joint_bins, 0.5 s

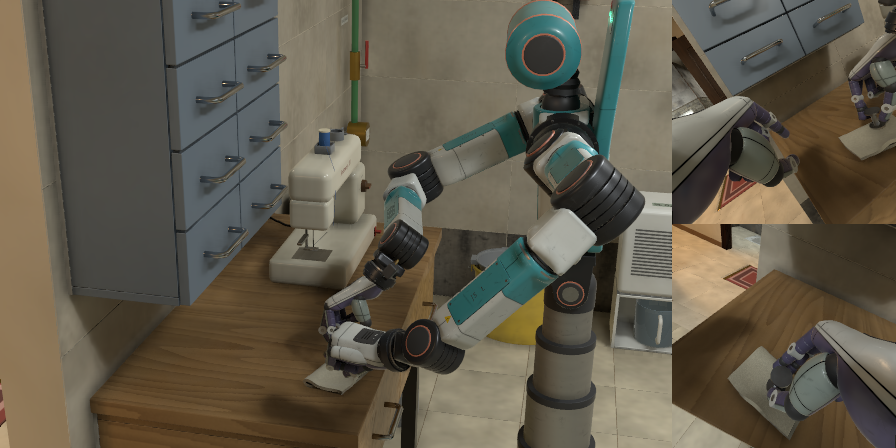R joints 68 -9 -96 89 -153 77 -69, 401 290 62, -6 35 -94, 100 3 -5, 21, tips 14 27 122, 24 62 123, 6 64 123, -8 28 64, -17 31 56. L joints 48 108 -92 106 39 33 49, 360 472 123, 40 -34 -85, -85 20 -48, 2, tips 17 -38 122, 21 -80 123, 5 -29 85, -8 -26 73, -17 -29 64. Torso joints 396. Camera 34 1845 905, 22 -91 -35, -97 -24 0

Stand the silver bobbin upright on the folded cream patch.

112 127 129 123 107 129 123 18 128 128 128 128 128 128 128 128 128 128 128 128 128 128 128 128 128 128 128 128 128 128 6 128 128 128 128 128 128 128 128 128 128 128 128 128 128 128 128
